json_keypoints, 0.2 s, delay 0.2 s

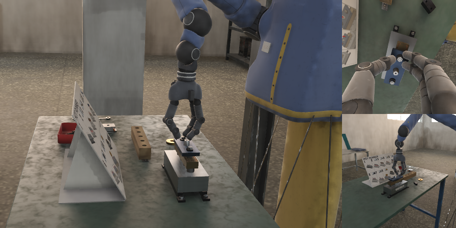R 620 187 155, 0 0 -100, -100 -3 0, 16, tips 0 -20 176, 15 18 178, -15 19 178. Base. Camera 1184 1356 604, -39 -88 -29, -92 39 5
{"arm": {"points": [620.5, 187.2, 275.4, 638.2, 187.6, 155.4, 602.5, 186.7, 155.4], "thumb": [0.0, -19.6, 176.3], "index": [15.2, 18.4, 178.5], "middle": [-15.2, 18.8, 178.3]}, "base": [0.0, 0.0, 0.000]}

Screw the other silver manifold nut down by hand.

{"arm": {"points": [619.0, 188.6, 275.3, 630.8, 202.7, 155.4, 607.5, 175.7, 155.2], "thumb": [0.0, -20.2, 176.3], "index": [15.2, 18.2, 178.5], "middle": [-15.2, 19.1, 178.2]}}
